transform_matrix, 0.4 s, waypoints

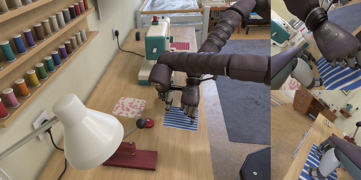R 612 61 15, 1 0 -100, 13 99 0, 24, tips 16 14 140, 15 70 141, 6 35 80, -9 32 70, -22 32 63. L 720 46 52, 0 0 -100, 13 99 0, 24, tips 15 -14 140, 15 -70 140, 7 -35 80, -9 -32 70, -22 -32 63. Camera 677 841 674, 20 -81 -55, -98 -19 -8
right matrix: -0.991 0.134 0.006 0.612 0.134 0.991 0.000 0.061 -0.006 0.001 -1.000 0.015; gripper: 0.024; thumb: 0.016 0.014 0.140; index: 0.015 0.070 0.141; middle: 0.006 0.035 0.080; ring: -0.009 0.032 0.070; little: -0.022 0.032 0.063
left matrix: -0.992 0.126 0.000 0.720 0.126 0.992 -0.002 0.046 -0.001 -0.002 -1.000 0.052; gripper: 0.024; thumb: 0.015 -0.014 0.140; index: 0.015 -0.070 0.140; middle: 0.007 -0.035 0.080; ring: -0.009 -0.032 0.070; little: -0.022 -0.032 0.063

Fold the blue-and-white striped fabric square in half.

right matrix: -0.991 0.131 0.001 0.611 0.131 0.991 -0.004 0.060 -0.002 -0.003 -1.000 0.011; gripper: 0.025; thumb: 0.015 0.014 0.140; index: 0.015 0.070 0.142; little: -0.022 0.031 0.063
left matrix: -0.992 0.123 0.002 0.720 0.123 0.992 -0.002 0.046 -0.002 -0.002 -1.000 0.032; index: 0.015 -0.070 0.141; little: -0.023 -0.032 0.063
